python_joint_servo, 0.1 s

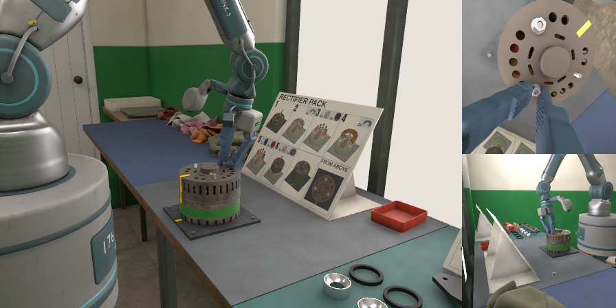R joints -26 33 118 22 38 -44, 407 246 131, -20 16 -97, -75 60 26, 12. Torso joints 255. Camera 328 -631 399, 10 96 -27, 99 -11 0
arm.servo_j([-0.451, 0.576, 2.054, 0.386, 0.663, -0.769])
arm.gripper.move(0.012)
torso.move(0.255)

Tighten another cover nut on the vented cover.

arm.servo_j([-0.441, 0.565, 2.079, 0.435, 0.622, -0.670])
arm.gripper.move(0.009)
